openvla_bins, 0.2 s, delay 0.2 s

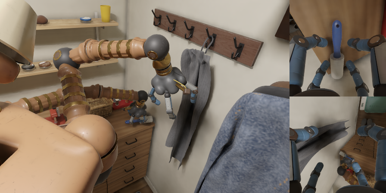R 129 19 793, 32 62 71, -93 7 36, 131, tips 0 -76 179, 75 0 179, 0 75 179, -76 0 178. L -69 161 1425, -18 57 80, -84 -52 18, 73, tips 0 46 179, 47 0 178, 0 -47 179, -47 0 179. Camera 1002, 9 -83 -55

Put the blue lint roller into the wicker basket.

128 128 128 128 128 128 172 128 128 128 128 128 128 128 128 128 128 128 128 125 137 141 128 128 128 82 128 127 128 126 128 128 128 130 128 130 128 128
